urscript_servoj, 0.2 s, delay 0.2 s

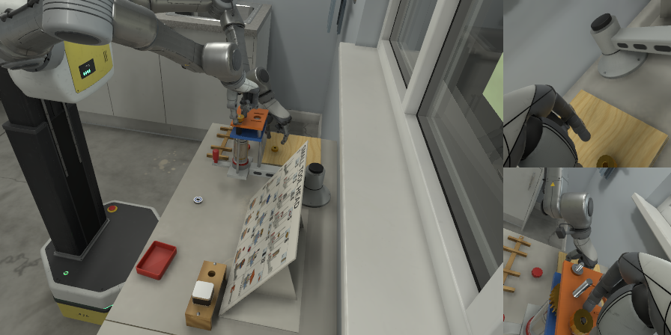R joints 109 55 -111 118 92 -23 16, 598 -49 289, -1 -1 -100, 39 92 -1, 18, tips 15 26 135, 16 75 135, 7 47 78, -11 43 71. L joints 78 54 -115 98 24 -28 91, 690 201 71, 0 0 -100, -94 34 0, 28, tips 14 -20 134, 17 -81 135, 7 -47 80, -11 -44 71. Torso joints 728. Base. Camera 779 -954 816, -12 78 -61, 98 19 5
servoj([1.8963, 0.9663, -1.9425, 2.0634, 1.6094, -0.3945, 0.2782]) # right
rq_move(210) # right
set_thumb([0.015, 0.026, 0.135]) # right
set_index([0.016, 0.075, 0.135]) # right
set_middle([0.007, 0.047, 0.078]) # right
set_ring([-0.011, 0.043, 0.071]) # right
servoj([1.3541, 0.9493, -2.0001, 1.7062, 0.4196, -0.4871, 1.5938]) # left
rq_move(187) # left
set_thumb([0.014, -0.020, 0.134]) # left
set_index([0.017, -0.081, 0.135]) # left
set_middle([0.007, -0.047, 0.080]) # left
set_ring([-0.011, -0.044, 0.071]) # left
set_torso([0.728])
set_base([0.000, 0.000, 0.0000])

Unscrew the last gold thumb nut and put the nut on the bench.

servoj([1.7895, 0.9758, -1.8684, 2.1976, 0.8983, -0.7625, 1.3773]) # right
rq_move(209) # right
set_middle([0.007, 0.047, 0.080]) # right
servoj([1.3520, 0.9500, -1.9988, 1.7055, 0.4169, -0.4866, 1.5944]) # left
rq_move(186) # left
set_base([0.000, 0.000, -0.0003])
